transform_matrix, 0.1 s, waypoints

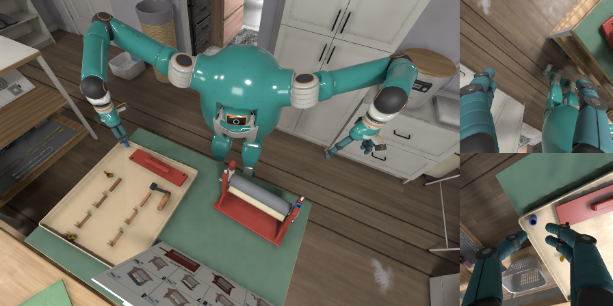R 304 -442 86, 0 0 -100, 58 82 0, 29, tips 0 -24 146, 12 23 147, -12 22 147. L 240 420 182, 0 0 -100, 42 -91 0, 126, tips 0 75 145, 12 -74 147, -12 -74 147. Base. Camera 777 82 782, -58 -9 -81, -21 98 5
right matrix: -0.816 0.578 0.003 0.304 0.578 0.816 0.000 -0.442 -0.002 0.002 -1.000 0.086; gripper: 0.029; thumb: 0.000 -0.024 0.146; index: 0.012 0.023 0.147; middle: -0.012 0.022 0.147
left matrix: 0.906 0.424 0.000 0.240 0.424 -0.906 -0.003 0.420 -0.001 0.003 -1.000 0.182; gripper: 0.126; thumb: 0.000 0.075 0.145; index: 0.012 -0.074 0.147; middle: -0.012 -0.074 0.147
base: 0.000 0.000 0.000

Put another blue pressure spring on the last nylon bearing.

right matrix: -0.816 0.579 0.002 0.296 0.579 0.816 -0.002 -0.450 -0.003 -0.001 -1.000 0.076; middle: -0.012 0.023 0.147
left matrix: 0.907 0.421 -0.003 0.240 0.421 -0.907 0.000 0.420 -0.002 -0.001 -1.000 0.182
